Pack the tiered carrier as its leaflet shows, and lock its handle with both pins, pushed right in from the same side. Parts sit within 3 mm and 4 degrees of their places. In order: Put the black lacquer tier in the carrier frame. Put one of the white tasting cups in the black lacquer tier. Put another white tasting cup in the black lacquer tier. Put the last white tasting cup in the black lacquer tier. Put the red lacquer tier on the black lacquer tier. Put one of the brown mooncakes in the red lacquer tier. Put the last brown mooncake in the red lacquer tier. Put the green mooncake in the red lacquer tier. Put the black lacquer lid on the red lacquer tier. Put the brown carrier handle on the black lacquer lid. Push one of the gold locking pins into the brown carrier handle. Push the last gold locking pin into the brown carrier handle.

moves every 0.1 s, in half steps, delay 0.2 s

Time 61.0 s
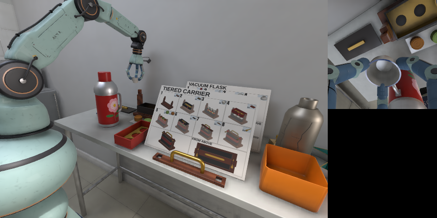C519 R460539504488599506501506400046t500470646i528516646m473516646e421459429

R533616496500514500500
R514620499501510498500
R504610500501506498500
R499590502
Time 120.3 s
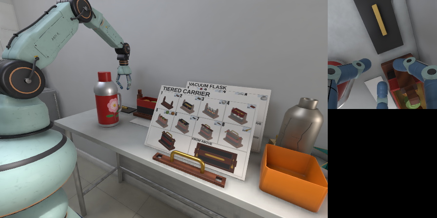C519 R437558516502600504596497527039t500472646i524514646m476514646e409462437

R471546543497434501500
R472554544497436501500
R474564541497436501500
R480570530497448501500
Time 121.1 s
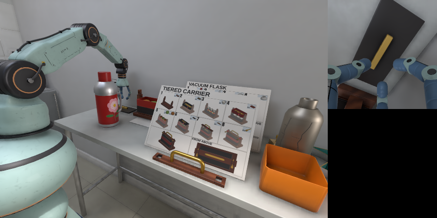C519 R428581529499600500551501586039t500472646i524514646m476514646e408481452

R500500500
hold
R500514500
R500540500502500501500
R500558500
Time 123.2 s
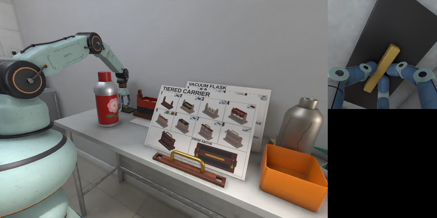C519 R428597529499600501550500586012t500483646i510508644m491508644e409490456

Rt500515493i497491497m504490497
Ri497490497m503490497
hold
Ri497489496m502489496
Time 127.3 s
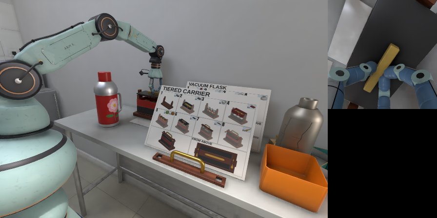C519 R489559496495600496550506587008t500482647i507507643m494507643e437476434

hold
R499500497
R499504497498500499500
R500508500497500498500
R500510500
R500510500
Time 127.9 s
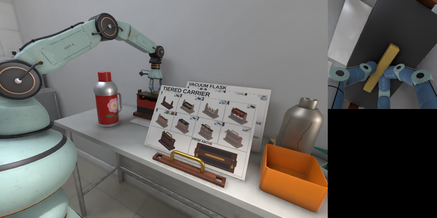C519 R489560496496600496550506587008t500482647i507507643m494507643e437476434

R500510500
R500510500
R500510500
R500510500
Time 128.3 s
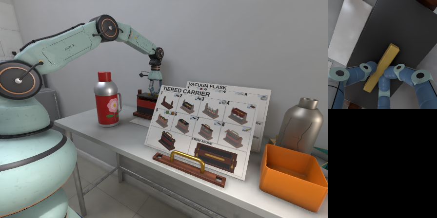C519 R489562496496600495550506587008t500482647i507507643m494507643e437477435

R500510500
R500510500
R500510500
R500510500
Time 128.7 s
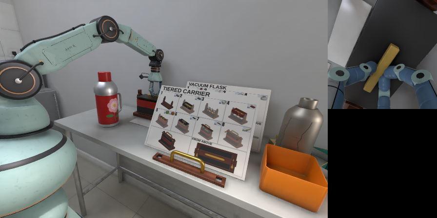C519 R489565496496600495550506587008t500482647i507507643m494507643e437478435

R500510500
R498508499
hold
R500498500
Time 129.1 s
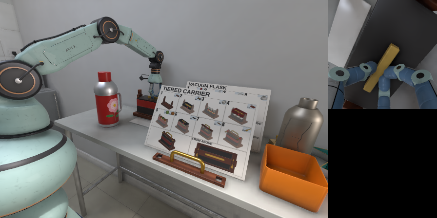C519 R489567496496600495550506587008t500482647i507507643m494507643e438479435

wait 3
R500500500
hold
hold
R499500497
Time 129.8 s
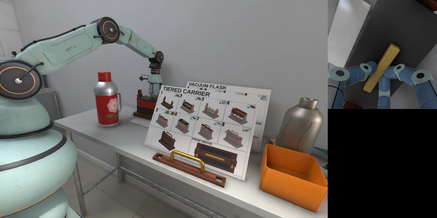C519 R489567496496600495550506587008t500483647i507507643m494507643e438479435

hold
R498500496
hold
hold
hold
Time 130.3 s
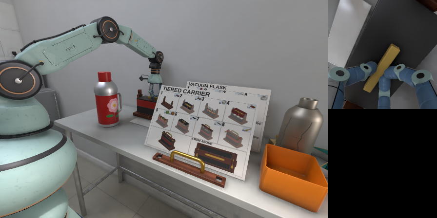C519 R489567495496600495550506587008t500483647i507508643m494508643e437479435

hold
R500500500
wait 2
R500500500m507492494
Rt500507496i499496498m500496498
Rt500496499i510502502m489502502
Rt500490500i517506504m483506504
Rt500489500i518507504m481507504
Ri514506503m485506503
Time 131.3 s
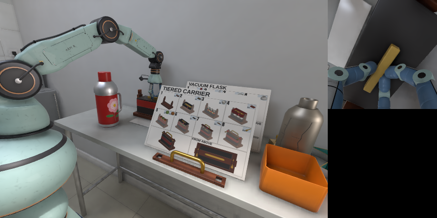C519 R489567495496600495550506587014t500481646i510509643m490509643e437479435

Rt500497500m492503501
Rm495502501
Ri504501501
hold
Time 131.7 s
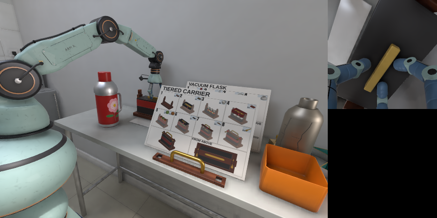C519 R489567495497600495550506587041t500471646i524514646m475514646e437478435

R500496500
R500474500
R500448493i499500500m501500500
R494438462i497499500m502499500
R489442427i498500499
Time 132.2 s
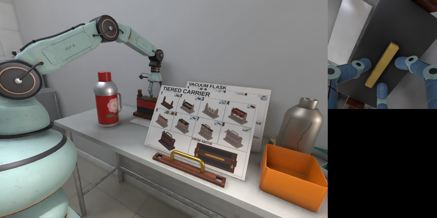C519 R489563495497600495550506587044t500472646i527515647m473515647e437478435

R484464396t500504499i494497498m506496498
R480488378502500501500t500501500i498499499m502499499
R481500373t500505499i493496498m507496498
R481500373500500500500t500499501i501500501m500500501
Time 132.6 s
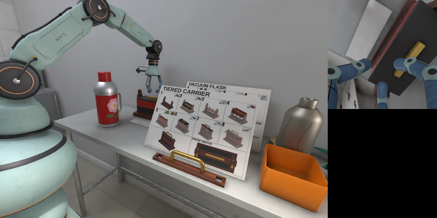C519 R487554478497600496550505587038t500473646i523514646m477513646e432462424

R481500373t500504499i496497499m505497499
R482500372500500500500t500498501i503502501m497502501
R487502370500500500500
R496502371i503502501
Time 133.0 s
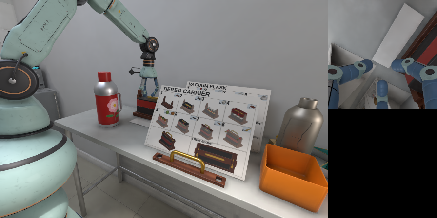C519 R483554450497600497550504587032t500475646i521512646m480511646e425448408

R511504373500500500500
R524508378
R542512379498500499500
R559512386499500497500
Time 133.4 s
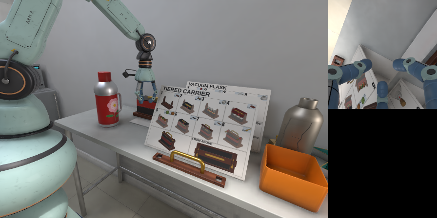C519 R483554423498600499550502587037t500473647i523513646m477513646e420441395

R573514394
R582516402
R590518409500500500500
R594518413
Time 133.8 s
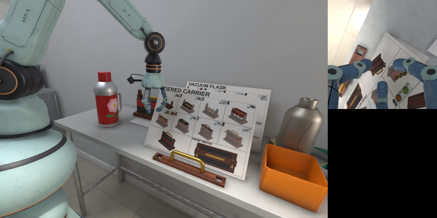C519 R496557399499600500550501587037t500473647i523513646m477513646e426441388

R597518413499500497500
R594522413
R586532418499500497500
R574546432501500498500
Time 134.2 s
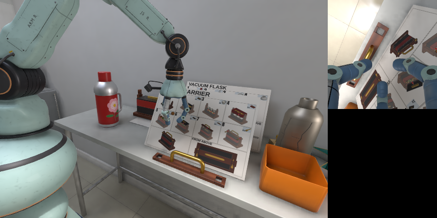C519 R516561380499600500550500587038t500473647i523513646m477513646e441449381

R548558456
R522558482
R506536497
hold
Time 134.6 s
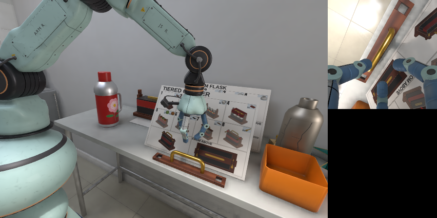C519 R529571368499600501550500587038t500473647i523513646m477513646e455461374

hold
R502504501
R502528501499500497500
R502552501
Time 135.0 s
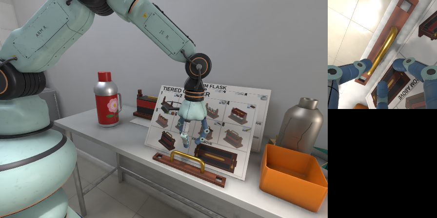C519 R529574367500600501550500587038t500473647i523513646m477513646e457463373

R502560501
R502552501
R500534500
R500516500
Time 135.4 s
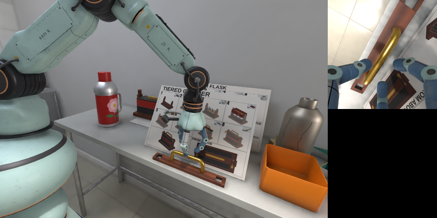C519 R529584368500600500550500587038t500473647i523513646m477513646e460467374

R500506500
hold
hold
Rt500506500i495497500m505497500
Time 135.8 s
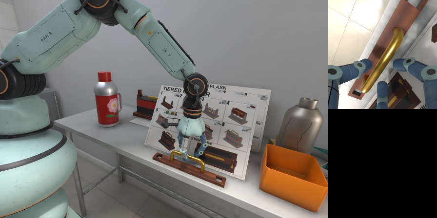C519 R529588368501600500550499587038t500473647i523513646m477513646e462469374

Rt500512500i490494500m510494500
Rt500513500i490494500m510494500
Ri490494500m510494500
Rt500502498i497498498m503498498
Rt500508494i492494494m508494494
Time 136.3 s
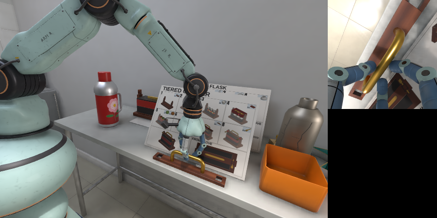C519 R529588368501600500550499587021t500482647i516510647m484510647e462469374

Rt500514491i487490489m513490489
Rt500514492i487491490m513491490
Rt500516493i488491493m512491493
Ri492492495m508492495
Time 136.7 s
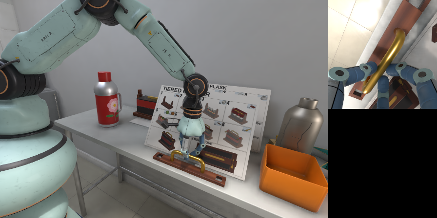C519 R529588368501600500550499587012t500483646i509508644m490508644e462469374

hold
hold
hold
R499476502
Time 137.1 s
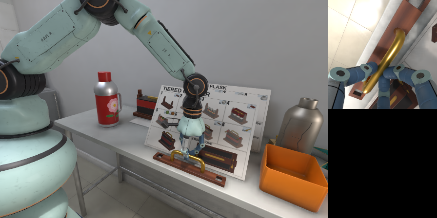C519 R529588368501600500550499587008t500483647i506507642m494507642e462469374

R498450503
R494420515
R489402531
R483400553
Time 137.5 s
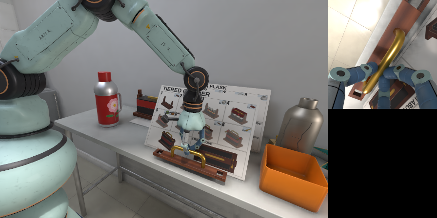C519 R529581368501600500550499587008t500483647i506507642m494507642e460467374

R478402570500500500500
R476404578
R475404580
R474406582
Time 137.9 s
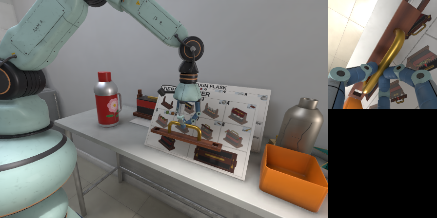C519 R525560380501600500550499587008t500484647i506507642m494507642e449456379

R475406580
R476406581
R476406581
R476408581
